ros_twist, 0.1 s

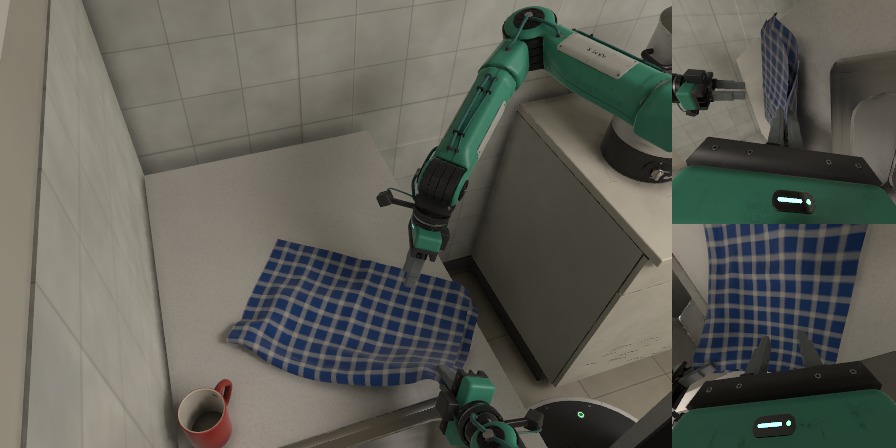R 495 -379 108, 28 22 -93, -36 -88 -31, 40. L 520 -171 92, -6 -86 -51, 37 45 -81, 3. Camera 835 175 973, -21 -63 -75, -95 31 1

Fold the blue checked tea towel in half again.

right_twist: {linear: {x: -0.145, y: 0.027, z: 0.077}, angular: {x: -0.44, y: -0.38, z: 1.21}}
right_gripper: {position: 0.040}
left_twist: {linear: {x: 0.000, y: 0.000, z: 0.000}, angular: {x: 0.00, y: 0.00, z: 0.00}}
left_gripper: {position: 0.005}
